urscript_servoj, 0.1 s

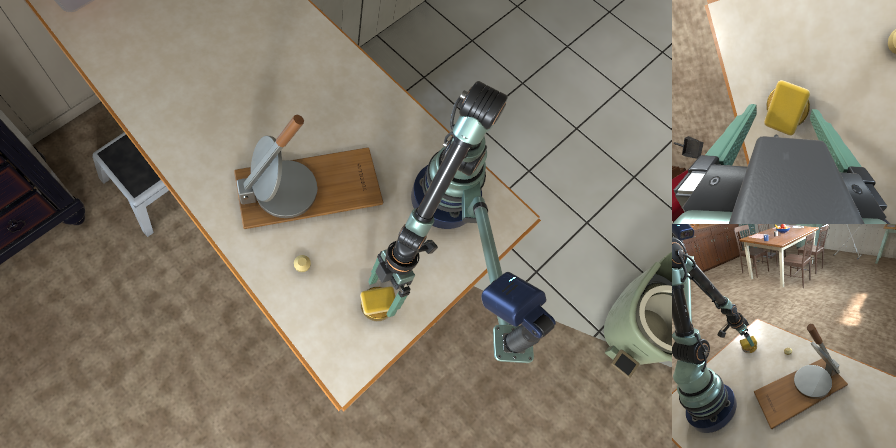R joints -61 8 144 10 33, 163 294 72, 15 27 -95, 48 -86 -17, 80. Camera 291 660 1366, -1 -38 -92, -100 -6 3
servoj([-1.0644, 0.1365, 2.5116, 0.1737, 0.5837])
rq_move(0)

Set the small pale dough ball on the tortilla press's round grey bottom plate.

servoj([-0.9506, 0.0995, 2.4963, 0.2252, 0.4731])
rq_move(16)
